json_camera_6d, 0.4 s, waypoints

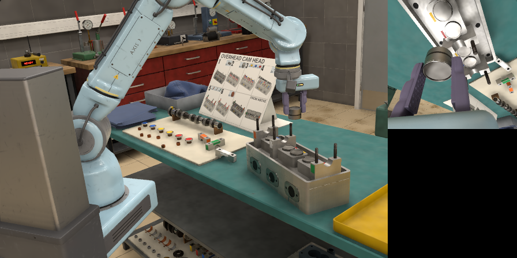R 255 -53 1086, 9 94 32, -99 12 -5, 34. Base. Camera 535, -9 -94 -32
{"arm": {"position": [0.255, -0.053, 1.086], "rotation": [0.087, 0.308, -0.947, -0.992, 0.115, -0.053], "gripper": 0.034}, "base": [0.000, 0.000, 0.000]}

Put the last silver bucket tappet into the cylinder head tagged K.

{"arm": {"position": [0.278, -0.017, 0.993], "rotation": [0.315, 0.275, -0.908, -0.945, 0.183, -0.272], "gripper": 0.000}, "base": [0.000, 0.000, 0.000]}
